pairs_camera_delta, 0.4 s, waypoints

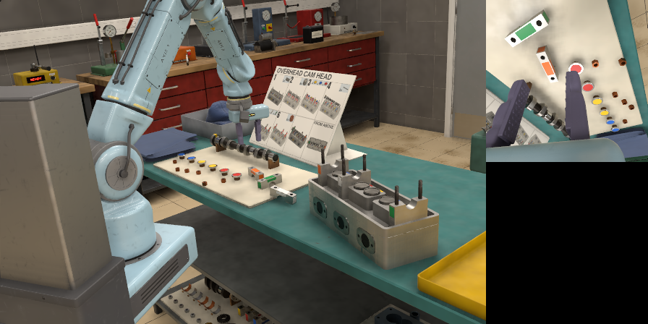R -1 -62 1388, 9 94 32, -93 19 -30, 41. Base. Camera 535, -9 -94 -32

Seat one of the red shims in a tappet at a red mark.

position x=-34 y=+35 z=+72 rotation rx=+0.2 ry=+0.5 rz=+0.1 | base forward=+0 left=+0 turn_left=+0.0
